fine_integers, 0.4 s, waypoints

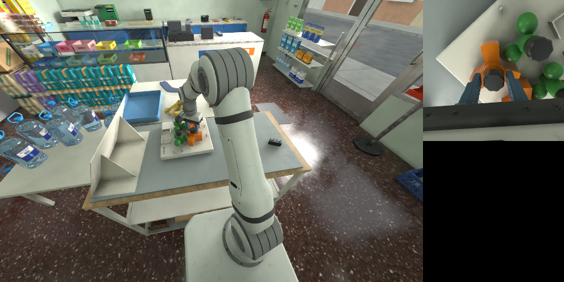R 587 135 127, 0 0 -100, 53 85 0, 41. Base. Camera 1 136 678, 66 -12 -74, -18 -98 0
58691,13535,12707,8663,30189,20,4077,0,0,0

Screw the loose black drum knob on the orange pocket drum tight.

58634,13638,12752,4549,31084,16,1777,0,-4,5
